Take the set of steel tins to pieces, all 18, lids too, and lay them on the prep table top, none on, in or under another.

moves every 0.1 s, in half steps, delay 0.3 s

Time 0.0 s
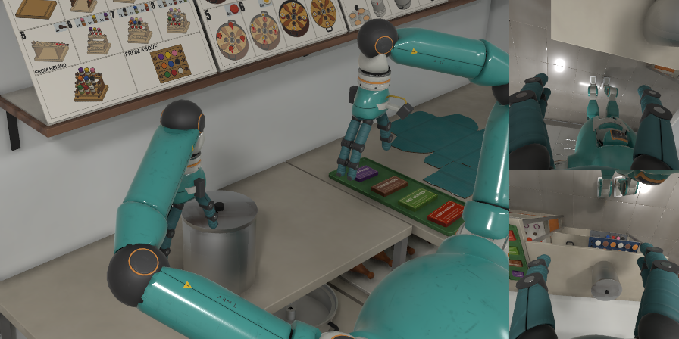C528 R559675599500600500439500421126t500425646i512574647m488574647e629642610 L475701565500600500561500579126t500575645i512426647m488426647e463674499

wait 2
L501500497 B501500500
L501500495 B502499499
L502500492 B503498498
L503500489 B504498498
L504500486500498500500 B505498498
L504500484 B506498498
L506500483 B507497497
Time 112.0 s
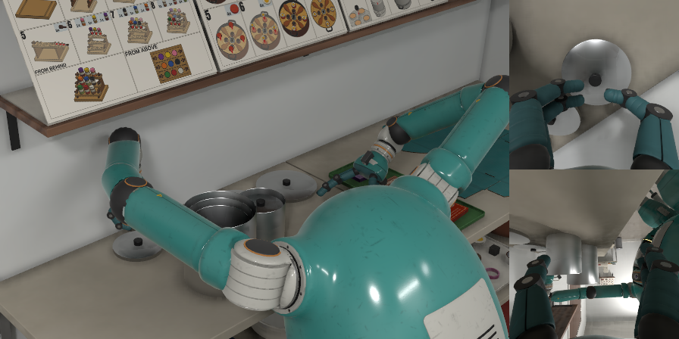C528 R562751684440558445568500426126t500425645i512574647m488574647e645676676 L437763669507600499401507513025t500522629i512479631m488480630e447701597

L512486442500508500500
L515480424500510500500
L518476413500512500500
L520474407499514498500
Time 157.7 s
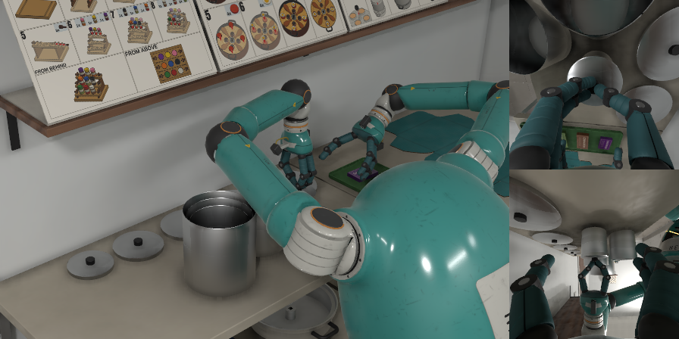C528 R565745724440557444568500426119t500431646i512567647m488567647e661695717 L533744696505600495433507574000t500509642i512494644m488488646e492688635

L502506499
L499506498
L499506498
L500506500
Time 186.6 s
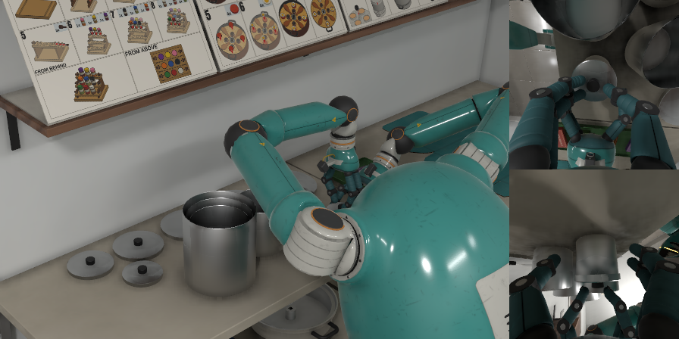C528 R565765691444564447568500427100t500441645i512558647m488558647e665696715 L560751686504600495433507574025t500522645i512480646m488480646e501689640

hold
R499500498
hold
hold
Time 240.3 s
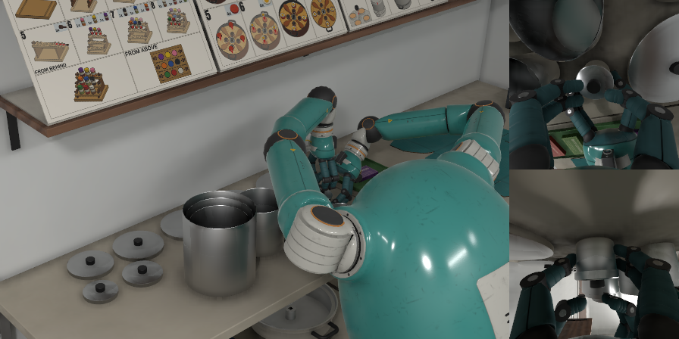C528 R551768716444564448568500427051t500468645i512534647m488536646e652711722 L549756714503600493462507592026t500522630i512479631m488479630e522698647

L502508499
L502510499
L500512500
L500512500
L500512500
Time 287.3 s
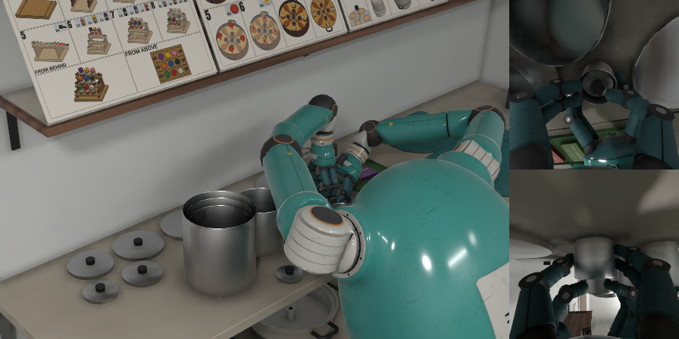C528 R550768715440558445568500426052t500465645i512534646m488534647e653715721 L550761713503600493462507592028t500523629i512478631m488478630e520701647

Re503530494
R500496500 L498494501
R500494500 L500494500
R499490498 L500494500
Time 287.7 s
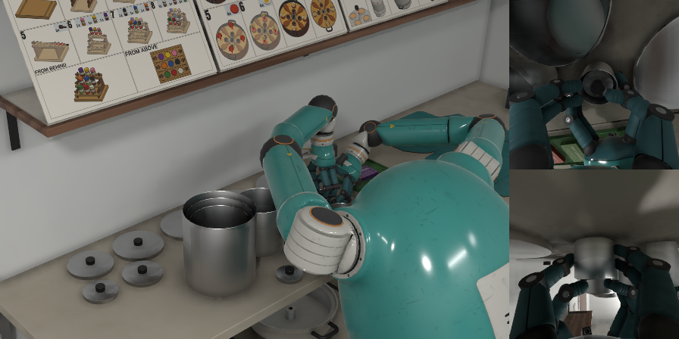C528 R550768715441558445568500427052t500465645i512534646m488534647e654721720 L550761713503600493462507592028t500523629i512478631m488478630e520701647

R500484500 L500486500
R500480500 L500482500
R500476500 L500478500501500502500
R498472501504500502500 L499474498502500503500
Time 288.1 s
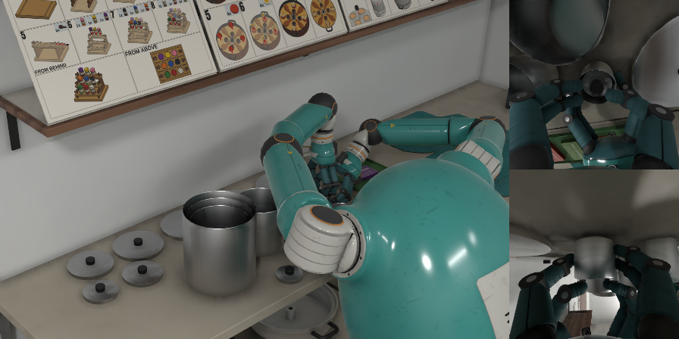C528 R550766715441558445568500427052t500465645i512534646m488534647e654720720 L550759713503600493462507592028t500523629i512478631m488478630e521699647

R498470501506500506500 L499470498505500504500
R498468501507500508500 L502468499509500507500
R498466501510500508500 L502466499511500510500
R498462504514500512500 L499464498513500513500
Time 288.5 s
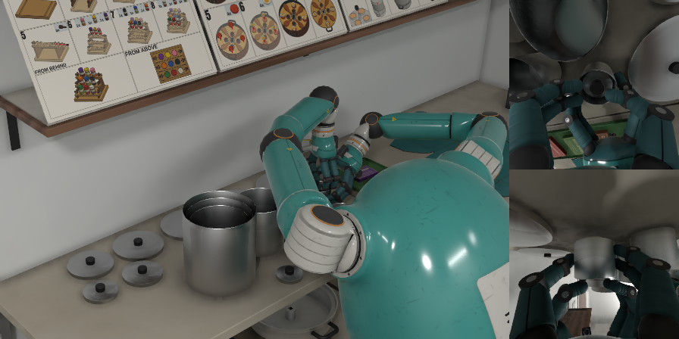C528 R550760715439559446568503427052t500465645i512534646m488534647e655717720 L549754713501600495462505592028t500523629i512478631m488478630e519696647

R496460505516500516500 L499462498515500514500
R495456503519500517500 L500458500519500517500
R495456503520500518500 L502458499520500518500
R496454505521500520500 L502456499520500518500
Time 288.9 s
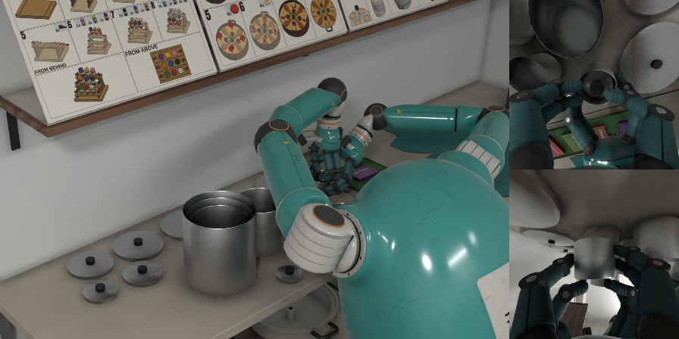C528 R549752716434558452567516427052t500465645i512534646m488534647e658712719 L549746713492599505462492592028t500523629i512478631m488478630e516689645

R496452505521500520500 L500456500521500520500
R496450505521500520500 L499454498521500520500
R496450505521500520500 L499454498520500518500
R496450505520500518500 L500454500520500518500
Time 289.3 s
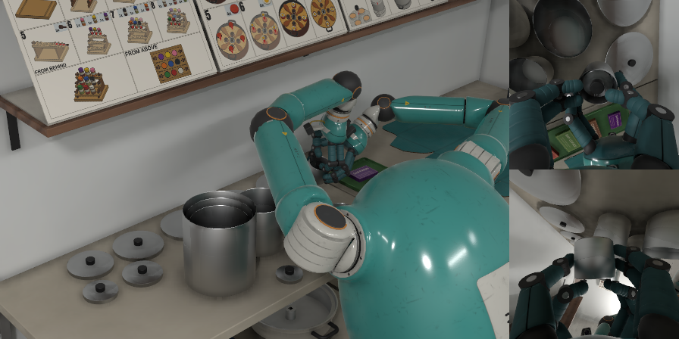C528 R548742717426555461563537432052t500465645i512534646m488534647e663706717 L549736713478595521465472589028t500523629i512478631m488478630e515681643

R495450503520500518500 L500454500521500520500
R495450503521500520500 L498454501521500520500
R495450503521500520500 L498454501521500520500
R496450505521500520500 L498456501521500520500
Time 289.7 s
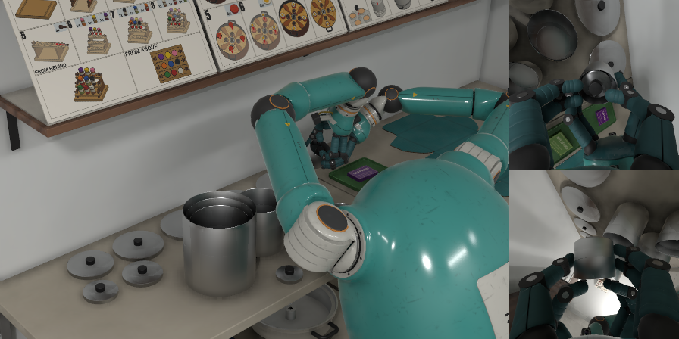C528 R547731718418549469556556439052t500465645i512534646m488534647e666700714 L549726713464586535470454583028t500523629i512478631m488478630e516673641

R495450503521500520500 L497458499521500520500
R495452503521500520500 L499458498521500520500
R496454505521500520500 L500460500520500518500
R496454505521500520500 L498462501520500518500
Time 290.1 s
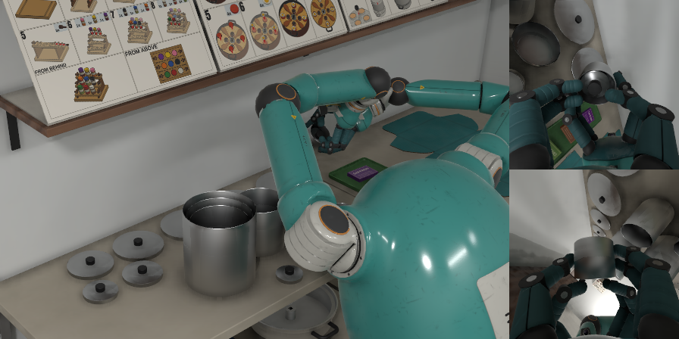C528 R546720719412541477547573449052t500465645i512534646m488534647e669696712 L548716714452573548479437574028t500523629i512478631m488478630e518666638

R496456505520500518500 L498464501521500520500
R496458505520500518500 L498466501521500520500
R498462504521500520500 L500470500521500520500
R497464502521500520500 L500472500523500519500
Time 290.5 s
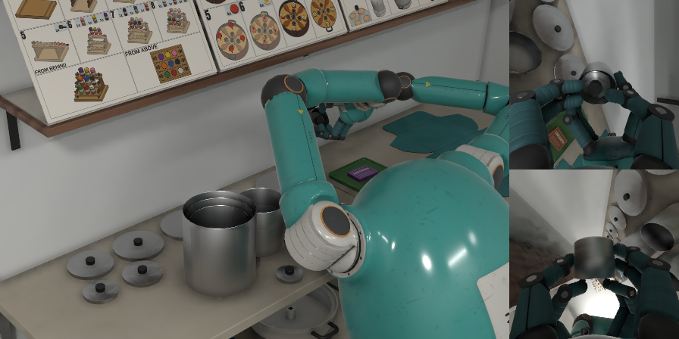C528 R544710720406531482535586462052t500465645i512534646m488534647e671699711 L547707714443557559489423563028t500523629i512478631m488478630e521660636

R497466502521500520500 L498474501523500519500
R497468502521500520500 L498478501520500518500
R497474502521500520500 L498482501520498518500
R498478501521500520500 L500484500521500520500
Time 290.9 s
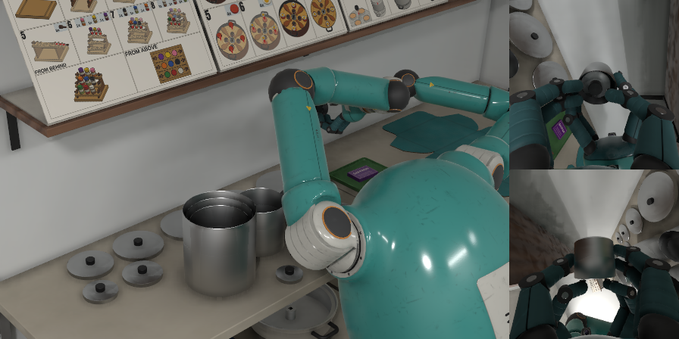C528 R544701721403519487522595477051t500465645i512534646m488534647e672704711 L547700715436538567501413550028t500523629i512478631m488478630e525657635

R500482500521500520500 L500488500521500520500
R500486500521500520500 L498494501521500520500
R498490501520500518500 L500498500521500520500
R500492500520500518500 L500502500521500520500
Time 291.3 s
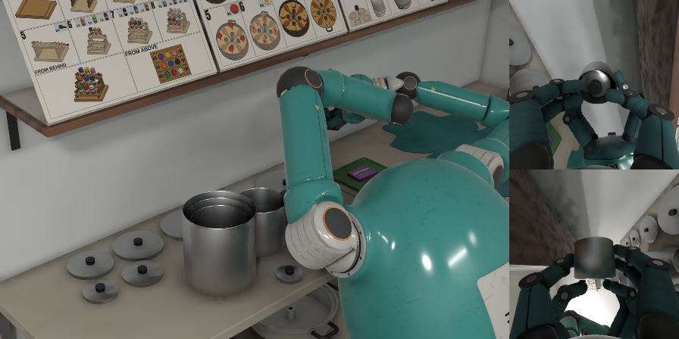C528 R543696721401506489507599493051t500465645i512534646m488534647e671713711 L546696715432517571514408536028t500523629i512478631m488478630e529656635

R499494498521500520500 L500502500523500519500
R499496498521500520500 L501504502523500519500
R500496500520500518500 L501504502520500518500e530516508
R502498499520500518500 L498504501519500517500
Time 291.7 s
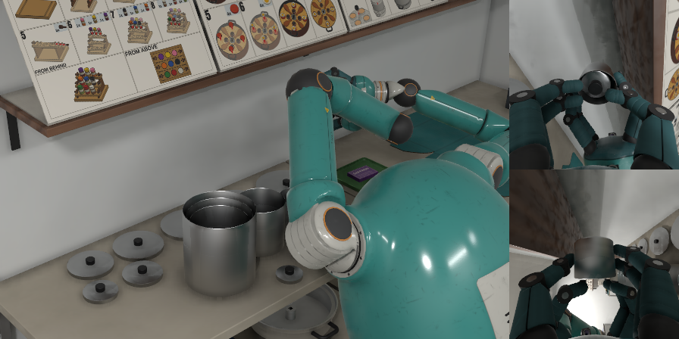C528 R543694721401494489493599508051t500465645i512534646m488534647e669725711 L546695715431495572528406520028t500523629i512478631m488478630e534659637

R502496499519500517500 L498502501519500517500
R502496499516498516500 L498502501516498516500
R500496500515498514500 L498504501515498514500
R500498500513500513500 L498504501514500512500
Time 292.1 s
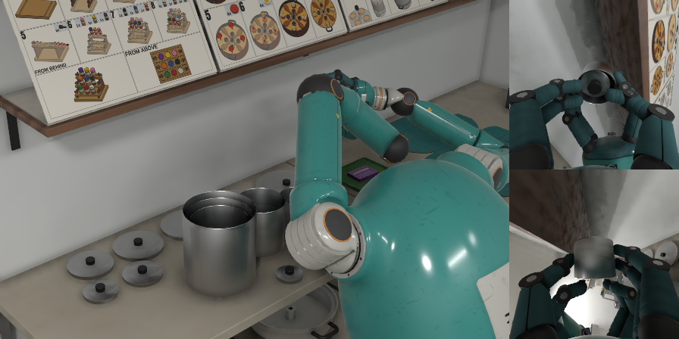C528 R543693721402482487480595523051t500465645i512534646m488534647e663739709 L546696715433475570540409506028t500523629i512478631m488478630e540663639

R500498500512500512500 L500502500512500512500
R502498499511500510500 L500500500511500510500
R501498497509500507500 L500500500509500507500
R500498500506500506500 L500502500506500506500
